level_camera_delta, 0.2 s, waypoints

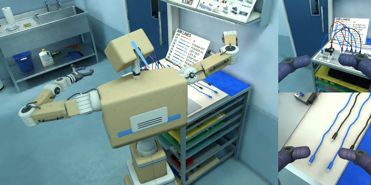R 394 943 1522, -45 86 23, 47 1 88, 40, tips 0 -29 130, 0 28 131. L -415 779 1406, 52 9 85, 85 0 -53, 40, tips 0 28 130, 0 -28 131. Base. Camera 1157, -6 58 81, 99 10 0

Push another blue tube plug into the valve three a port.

R534536499492525486499i500500500 L500500500500500500501t500500500i500500500 B500500500
